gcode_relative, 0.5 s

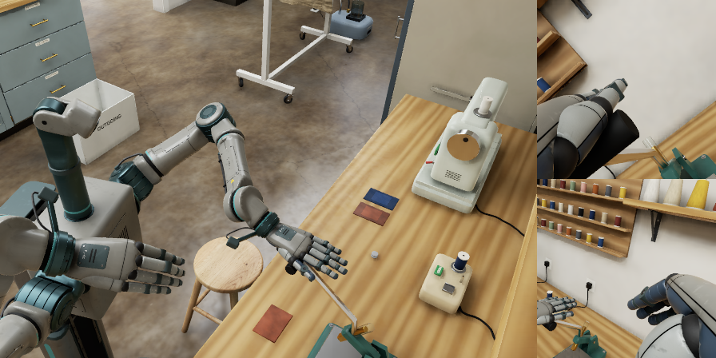R 361 -241 521, 26 50 -82, 96 -2 29, 93, tips 15 -10 122, 21 103 119, 4 105 123, -13 105 119, -28 101 98. L 602 6 265, 45 -15 -88, -84 27 -47, 26, tips 56 -104 74, 26 -140 92, 5 -150 97, -18 -141 93, -39 -120 81. Camera 652 -698 1148, -16 75 -65, 97 24 4

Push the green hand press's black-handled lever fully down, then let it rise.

T1 G91 G1 X0.0 Y-0.1 Z0.0
T2 G91 G1 X-51.5 Y18.8 Z-89.8 A-0.9 B-3.7 C0.4 S25.8
